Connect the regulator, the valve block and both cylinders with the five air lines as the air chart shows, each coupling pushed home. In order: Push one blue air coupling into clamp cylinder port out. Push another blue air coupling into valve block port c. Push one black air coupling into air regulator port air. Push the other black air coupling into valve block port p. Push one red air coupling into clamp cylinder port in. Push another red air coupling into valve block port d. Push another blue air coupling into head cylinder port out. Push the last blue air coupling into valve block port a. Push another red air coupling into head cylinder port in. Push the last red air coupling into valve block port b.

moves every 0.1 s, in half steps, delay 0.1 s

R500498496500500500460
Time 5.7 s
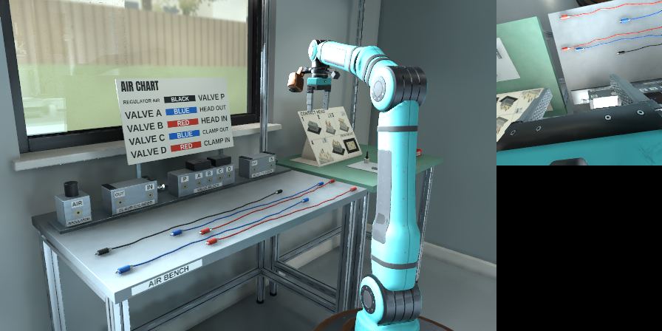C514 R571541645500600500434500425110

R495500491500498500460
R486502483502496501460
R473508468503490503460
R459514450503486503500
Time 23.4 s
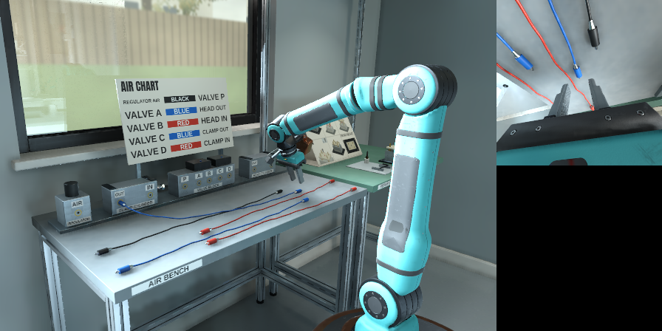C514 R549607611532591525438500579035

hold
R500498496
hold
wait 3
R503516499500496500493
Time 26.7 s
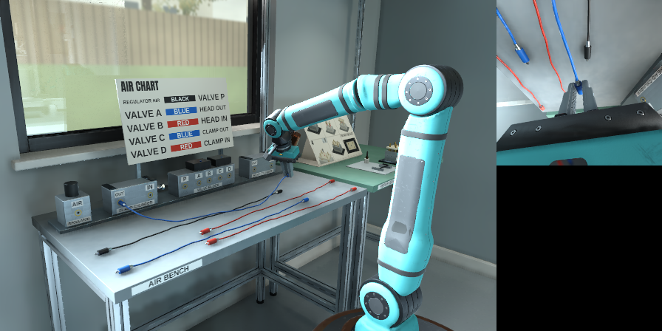C514 R536599610520591536412501547012

R426474493501448503500
R425480492501450503500
R422486493500450500500
R419488494500450500500
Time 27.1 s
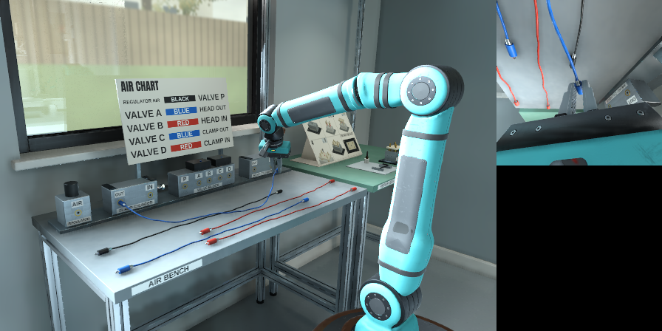C514 R524596609509591540402501520012

R419492494499448502500
R417494493499448502500
R418498491499448502500
R417500493499448502500
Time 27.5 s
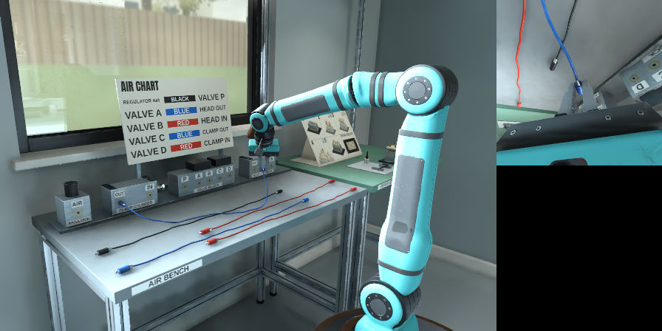C514 R512596609499591540400501495012

R419502494501448503500
R419504494501450503500
R421508495499450502500
R422514497499450502500
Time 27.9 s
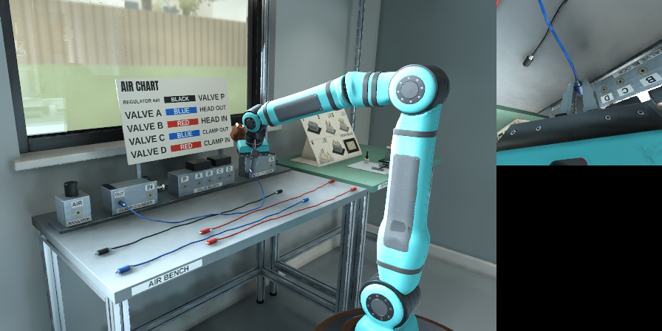C514 R499596608487591539406501467012

R428520500499450502500
R433528502501450503500
R443532505499456502500
R452536509500460500500
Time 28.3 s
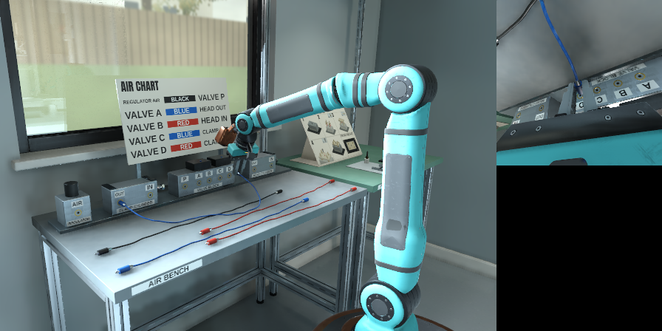C514 R488600608477591533418500442012

R459536512500468500500
R465532515500476500500
R472524513499486502500
R479514512499492502500
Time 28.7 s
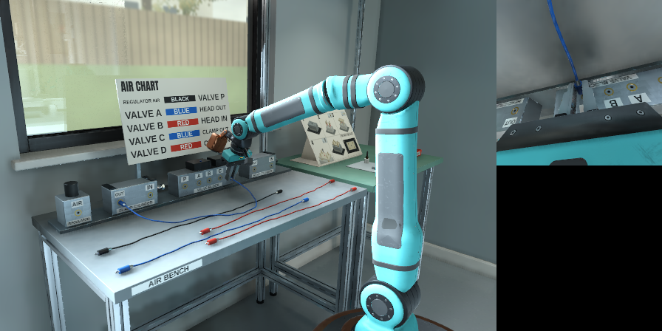C514 R481606610472592529428500431012

R488506508
R493502506
hold
hold
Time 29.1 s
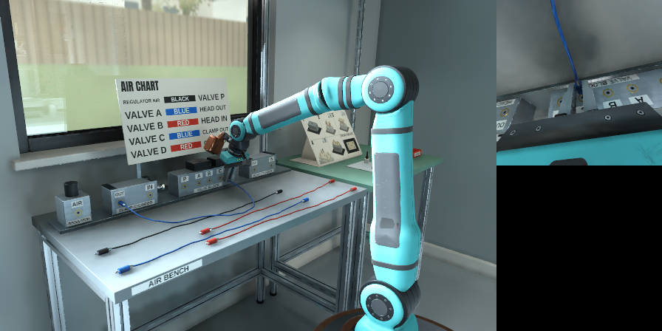C514 R479607612471591529429500429012

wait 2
R498498505
R493498510
R490498513
R488498512
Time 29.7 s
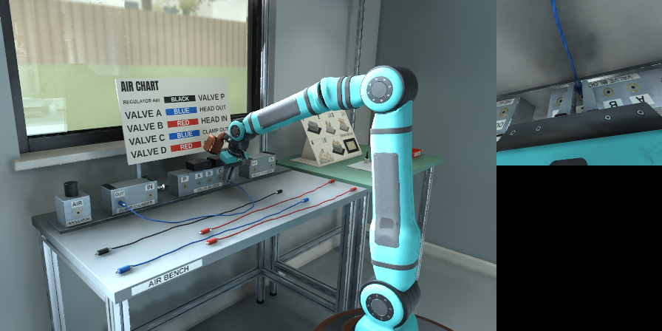C514 R478607613471591528429500429012

R489498510
R489498510
R489496510
R488496512
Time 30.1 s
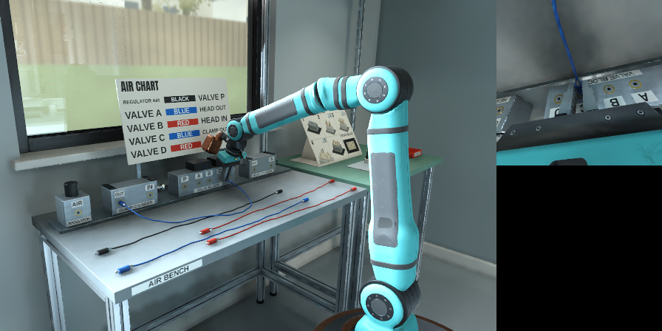C514 R477607615472592528429500429012

R487496514
R487496514
R487496514
R487498514
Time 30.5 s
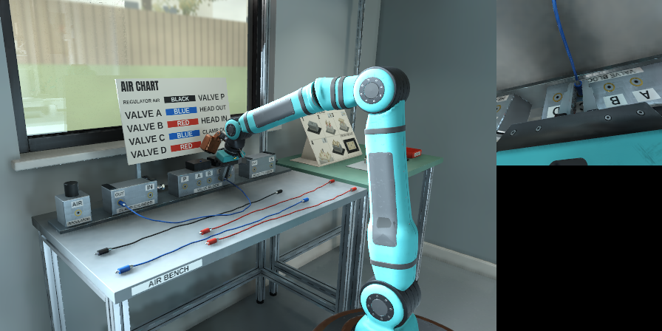C514 R475607616472592528429500429013

hold
hold
hold
R499498502
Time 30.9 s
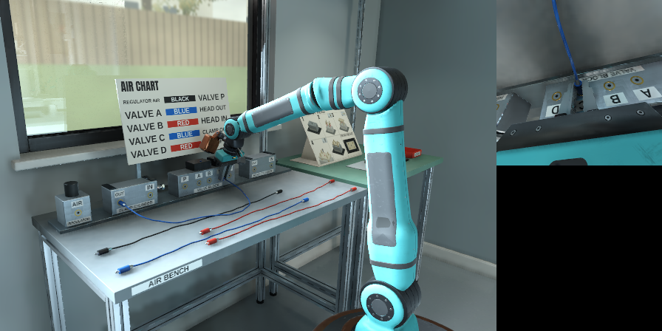C514 R475607616473592527429500429012

R504498495
hold
R506498496
hold
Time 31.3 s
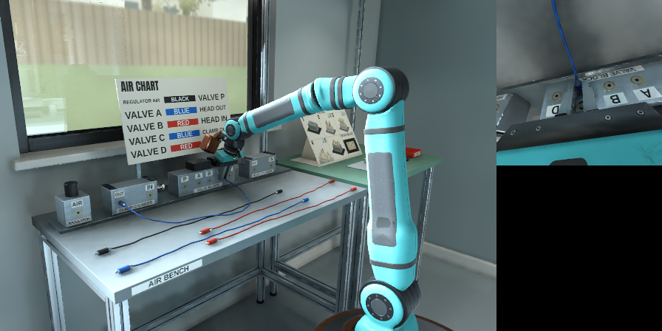C514 R475607616471591529429500429012

hold
R504496495500500500513
hold
hold
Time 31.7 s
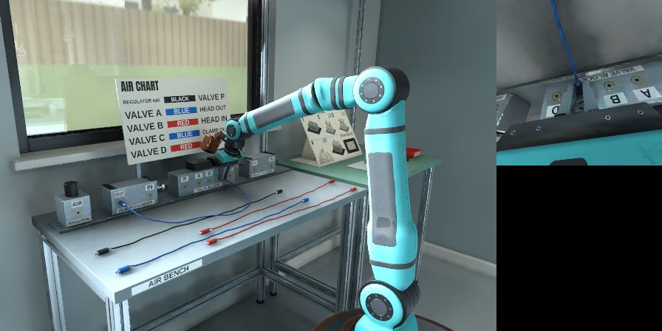C514 R475607616471591529429500429025

hold
hold
hold
R503486497
R505472494
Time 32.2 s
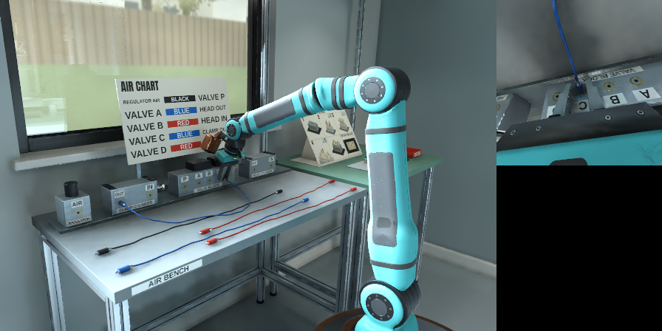C514 R476607616471591529429500429025

R509452480500496500500
R509440462500490500500
R505438432500478500500
R496442403500468500500
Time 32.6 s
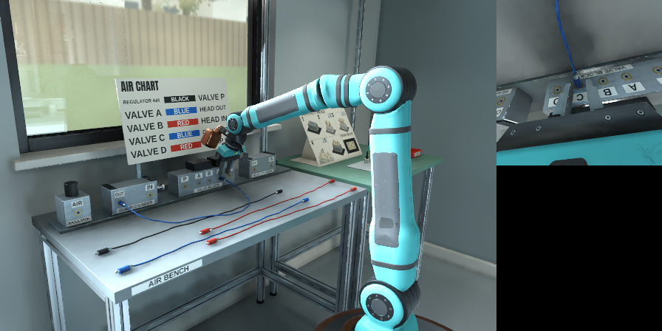C514 R476598609469591527434500424025

R480456381500460500500
R462470371500458500510
R447484366500456500500
R438488366500456500500
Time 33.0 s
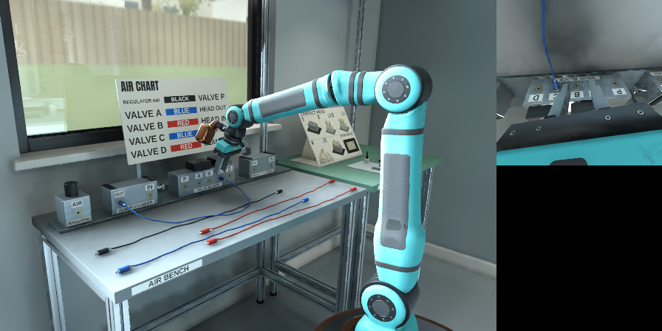C514 R472593591465591521451501413035

R433492368500456500500
R432494370498456499500
R429498371497456501500
R429498371497456501500
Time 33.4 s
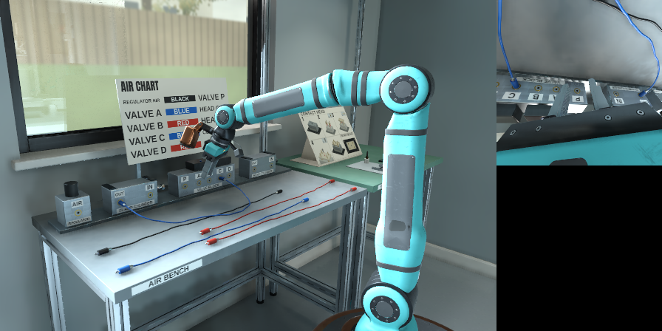C514 R459593568461591510476501403035

R428500370497456501500
R428500370497456501500
R427500372497456501500
R427500372499456502500
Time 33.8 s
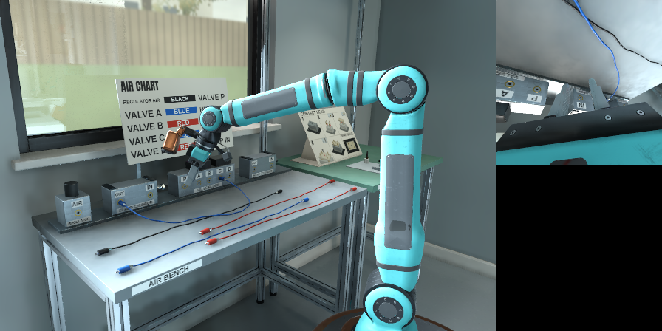C514 R449593550460592502497501400035

R426500374499456502500
R426502374497456501500
R426504374497458501500
R427504372498458499500
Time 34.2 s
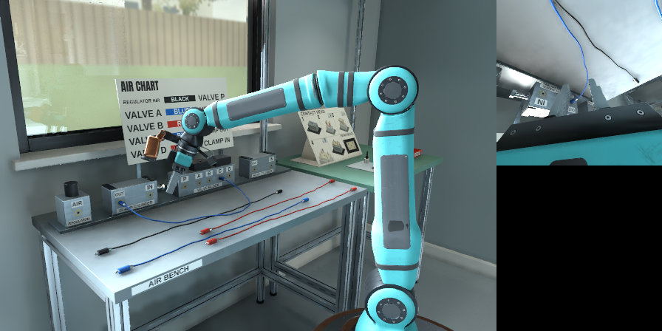C514 R435593527461591491524501403035

R427506372498456499500
R428506375499456502500
R428510375497456501500
R429510375497456501500
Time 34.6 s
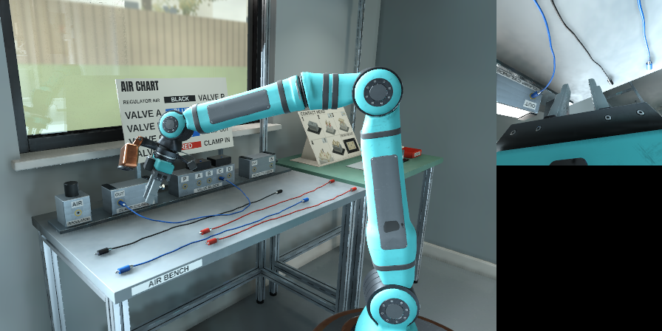C514 R424595507464592482546500411035

R430516378497458501500
R434522384497458501500
R443532399499462502500
R453540415500468500500
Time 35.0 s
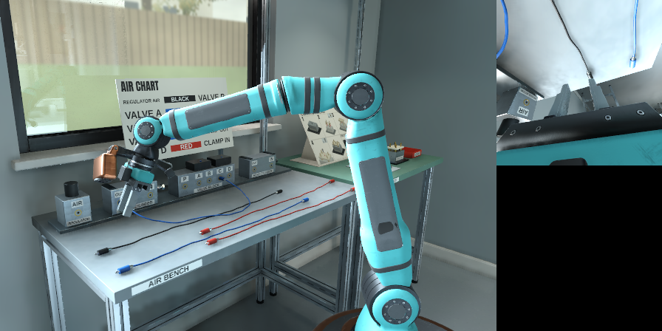C514 R414598491469592475563500423035

R462542434500474500500
R472540450498482499500
R480530467497488501500
R488520479
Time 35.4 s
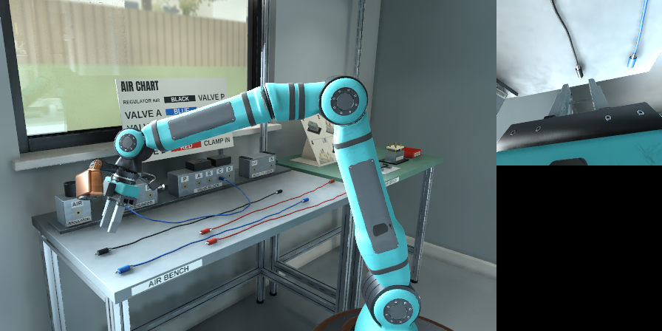C514 R409605482472592471572500431035

R494512489
hold
R501500498
hold
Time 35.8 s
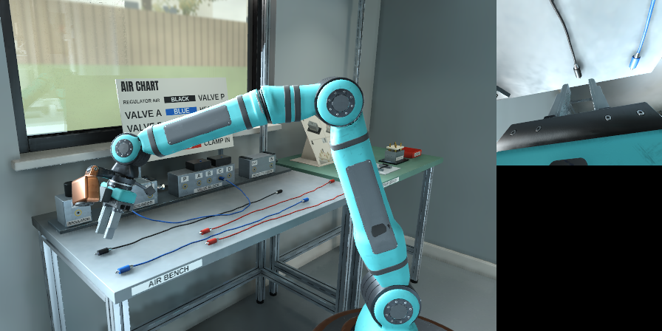C514 R408607480472591470573500432035

hold
hold
hold
R504496502
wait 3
R493500490500502500483
R482504481
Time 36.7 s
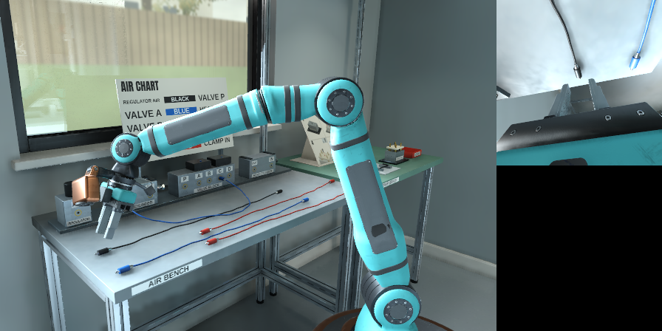C514 R408607480472591470573500432035

R475516473500504500500
R475528473
R482538481
R492540490
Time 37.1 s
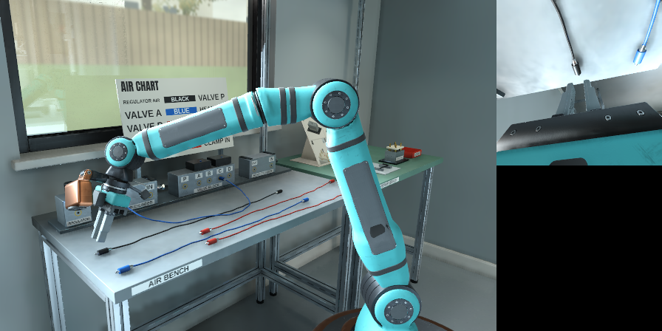C514 R404610476472591471572500430018

R497536497
R501530498
R502522501
R502514501
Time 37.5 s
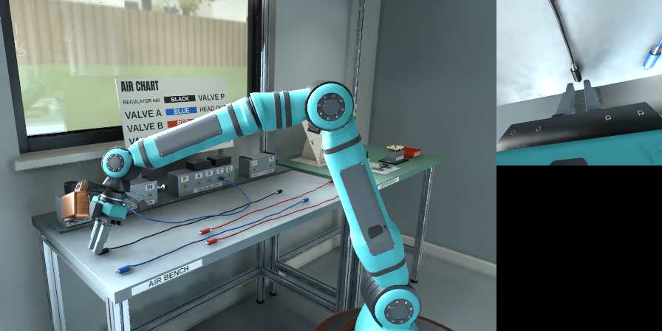C514 R403616476472591471572500430018

R505506502
R508500506
R517498512
R522496519
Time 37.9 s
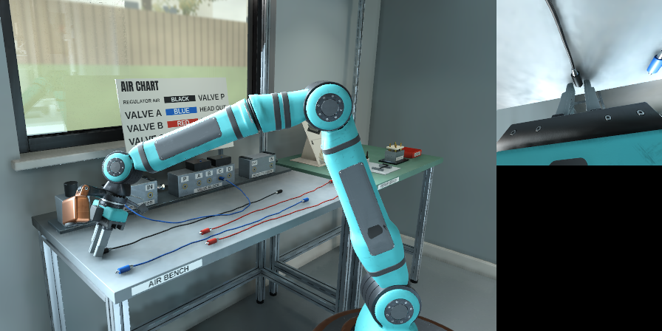C514 R403618476472591471572500430018

R523496522
R519496520
R514496513
hold
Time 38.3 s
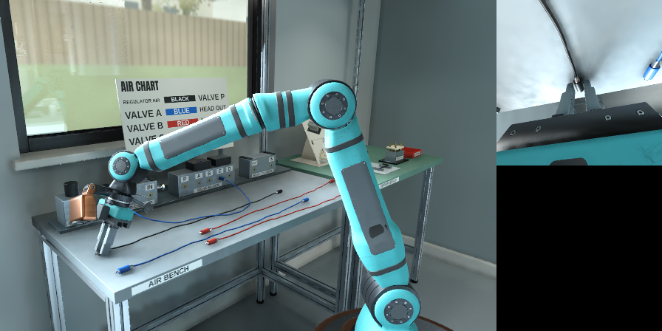C514 R406618479472591471572500430018

hold
hold
R504496502500500500481
hold
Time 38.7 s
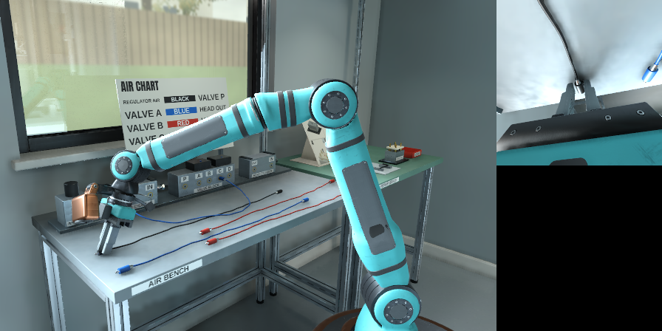C514 R407618480472591471572500430013

hold
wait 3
R503484499
R502470501500502500500
R498450504500508500500
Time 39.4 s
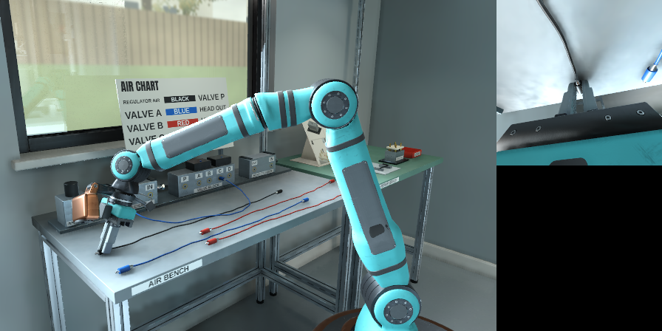C514 R407617480472591471572500430012

R496438509500516500500
R491434516502528501500
R486438522502538501500
R482446525501544503500
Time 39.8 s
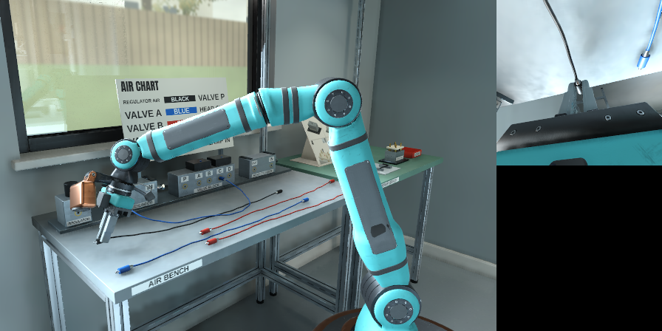C514 R406608482469592474564500423012

R481452527499546502500
R480458528499548502500
R479464532500548500500
R476470533502550501500
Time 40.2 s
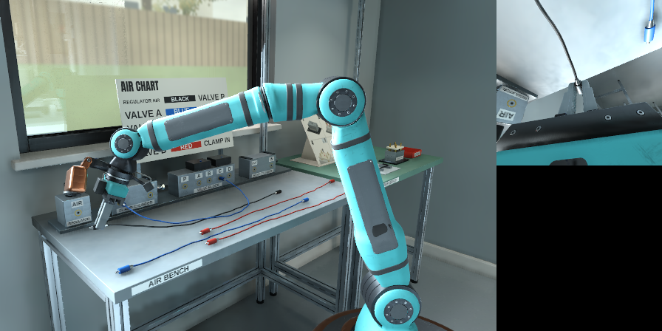C514 R402601486463591482542499409012

R475474535502550501500
R474480537502550501500
R474482538502548501500
R473488540500548500500
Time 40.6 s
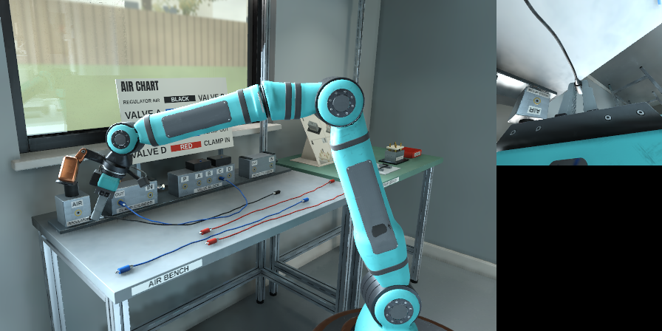C514 R398597491460592494515500401012

R470492541500548500500
R470494541502548501500
R470498541502550501500
R471500539501550503500
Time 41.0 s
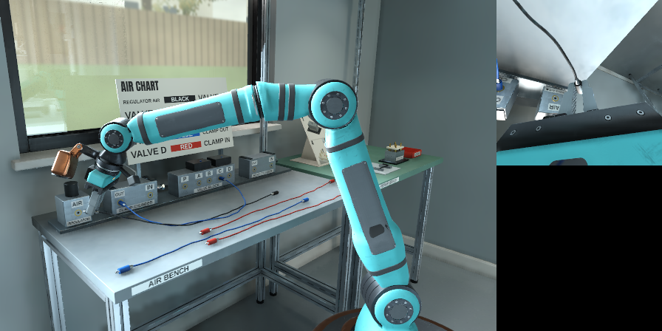C514 R392597499460592506485500401012

R473504540501550503500
R474510538502548501500
R474512537502548501500
R477520531500548500500
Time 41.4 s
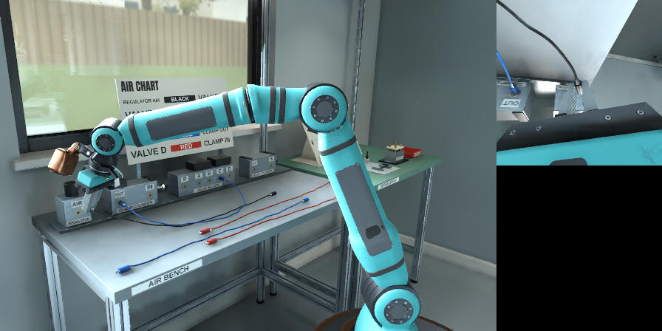C514 R388598505463591517459500409012

R478524529500546500500
R482526525500542500500
R483528523502536501500
R484524521502530501500
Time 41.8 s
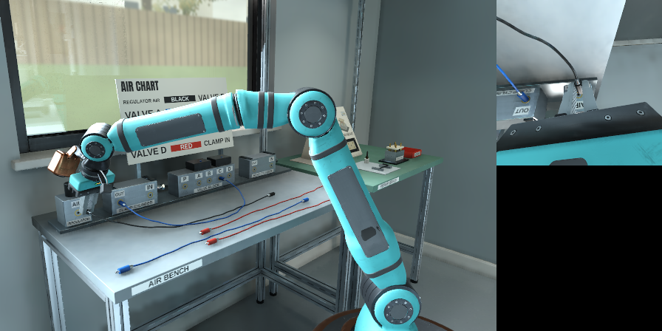C514 R384603509468592524440500420012

R485522519502524501500
R487516518500516500500
R489510515
R493504510500504500500
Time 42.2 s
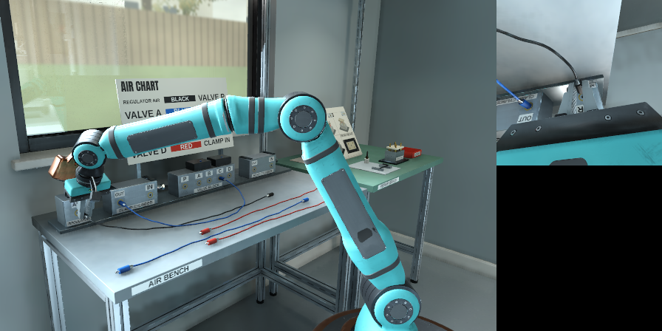C514 R381606512471591529430500429012

R495502506
hold
hold
hold
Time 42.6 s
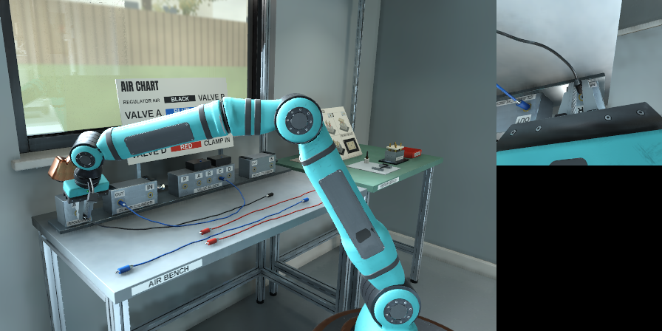C514 R380607513471591529429500429012

hold
R498496504
R494496508
R490498513
R490498513
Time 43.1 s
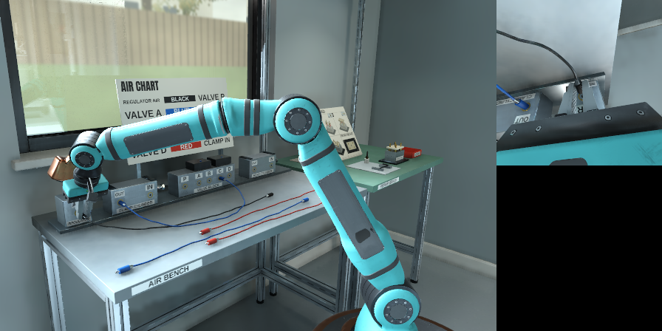C514 R379607514471591529429500429012

R490496513
R491494511
R490494513
R490496513
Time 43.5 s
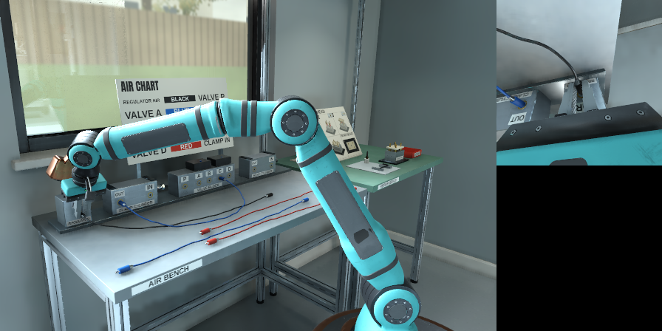C514 R377607516472591529429500429012

R489496515
R489496515
R487496514
R487496514
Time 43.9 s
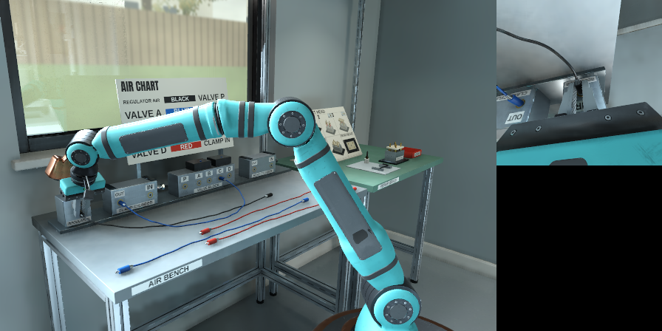C514 R376607517473592528429501430012

hold
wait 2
R499496502
R505496498
R506496496
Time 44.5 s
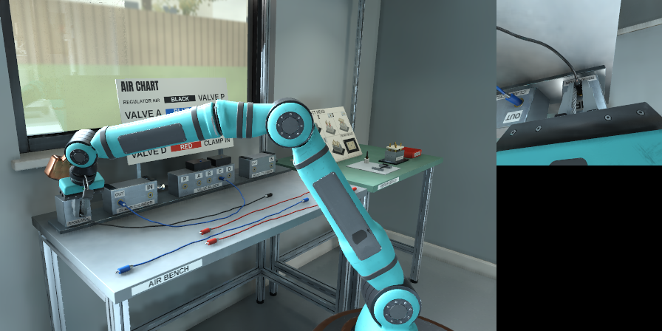C514 R376607518472592528429500430012

hold
hold
hold
R505496498500500500513
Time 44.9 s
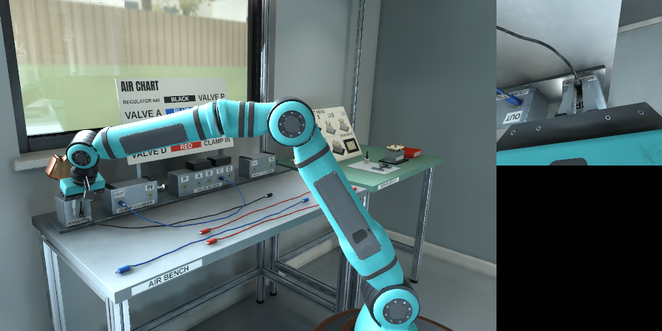C514 R376607518471591529429500429012

hold
hold
hold
hold
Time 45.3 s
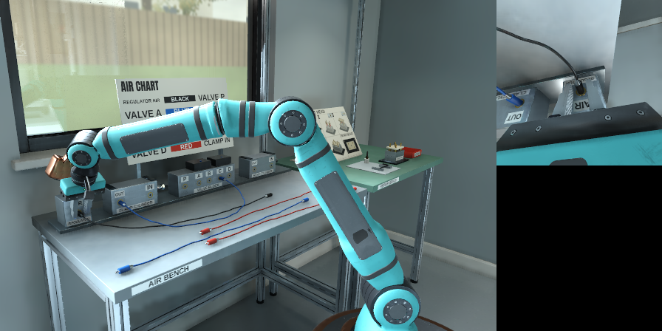C514 R376607517471591529429500429025

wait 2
R504482500
R508468497
R522450495500504500500
R541440492500510500500
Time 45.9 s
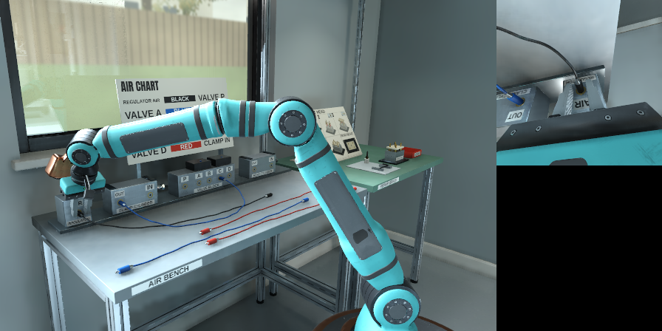C514 R377604517471591529429500430025

R572436498500520500500
R600440506500528500500
R620454526500534500500
R629470544500538500510
